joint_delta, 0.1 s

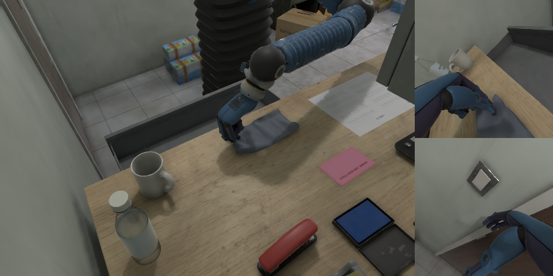R joints 101 16 -87 80 -115 82 -114, 844 87 516, 0 0 -100, 100 0 0, 116, tips 15 -27 139, 23 111 142, 6 111 142, -11 112 137. L joints -16 63 27 89 72 -63 -14, 539 844 175, -3 0 -100, -100 0 3, 0, tips 16 -30 144, 16 -46 143, 6 -36 74, -9 -36 58. Torso joints 455. Camera 850 1355 777, -29 -65 -71, -87 48 -9

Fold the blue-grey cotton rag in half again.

R500501500501500500500500 L479501540519503477505500t499486499i501514493m501500497r500501500
